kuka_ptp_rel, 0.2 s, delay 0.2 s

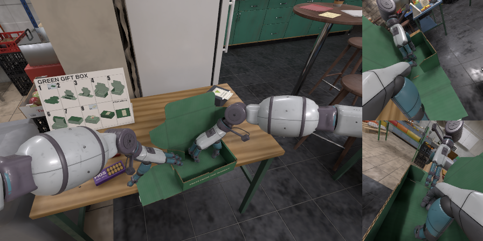R joints 84 35 -87 83 99 -48 -49, 707 -35 803, 0 0 -100, 9 100 0, 57, tips 22 19 153, 30 96 154, 6 96 154. L joints 105 47 -117 92 108 -38 -44, 673 209 818, -4 16 -99, -24 96 16, 119, tips 24 37 141, 38 -177 119, 7 -190 126. Torso joints 509. Base. Camera 243 205 1505, 71 -20 -68, -28 -96 -1

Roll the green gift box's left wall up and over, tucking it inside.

R: PTP_REL {A1 -0.01, A2 -0.03, A3 0.02, A4 -0.08, A5 0.04, A6 -0.03, A7 -0.06}
R: GRIP(55.4)
L: PTP_REL {A1 -0.06, A2 -0.02, A3 0.05, A4 -0.12, A5 0.07, A6 -0.05, A7 -0.11}
